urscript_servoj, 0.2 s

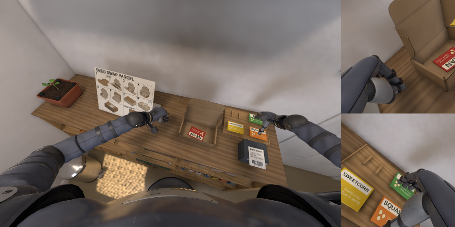R joints -8 70 -15 94 46 -39 37, 465 -516 924, -1 1 -100, 97 -24 -2, 91, tips 15 -6 125, 21 100 125, 4 99 126, -13 100 122, -27 97 106. L joints 32 38 -64 106 32 -36 28, 481 29 937, 8 -29 -95, -76 60 -25, 0, tips 12 -50 121, 21 -47 124, 5 -53 125, -13 -50 121, -28 -53 109. Torso joints 849. Base. Head 0 56. Camera 121 0 1549, 56 0 -83, 0 -100 0
servoj([-0.1317, 1.2287, -0.2537, 1.6414, 0.7992, -0.6723, 0.6409]) # right
rq_move(15) # right
set_thumb([0.015, -0.006, 0.125]) # right
set_index([0.021, 0.100, 0.125]) # right
set_middle([0.004, 0.099, 0.126]) # right
set_ring([-0.013, 0.100, 0.122]) # right
set_little([-0.027, 0.097, 0.106]) # right
servoj([0.5512, 0.6655, -1.1125, 1.8463, 0.5600, -0.6239, 0.4954]) # left
rq_move(255) # left
set_thumb([0.012, -0.050, 0.121]) # left
set_index([0.021, -0.047, 0.124]) # left
set_middle([0.005, -0.053, 0.125]) # left
set_ring([-0.013, -0.050, 0.121]) # left
set_little([-0.028, -0.053, 0.109]) # left
set_torso([0.849])
set_base([0.000, 0.000, 0.0000])
set_head([0.0008, 0.9760])

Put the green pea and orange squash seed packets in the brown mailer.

servoj([0.0426, 1.1446, -0.3219, 1.4798, 0.8359, -0.7051, 0.5192]) # right
rq_move(12) # right
set_index([0.021, 0.101, 0.125]) # right
set_middle([0.004, 0.101, 0.126]) # right
set_ring([-0.013, 0.101, 0.122]) # right
set_little([-0.028, 0.101, 0.105]) # right
servoj([0.5521, 0.6655, -1.1131, 1.8451, 0.5619, -0.6228, 0.4945]) # left
set_thumb([0.021, -0.079, 0.102]) # left
set_index([0.019, -0.028, 0.114]) # left
set_middle([0.005, -0.041, 0.119]) # left
set_ring([-0.013, -0.051, 0.122]) # left
set_little([-0.028, -0.054, 0.109]) # left
set_base([0.000, 0.000, 0.0002])
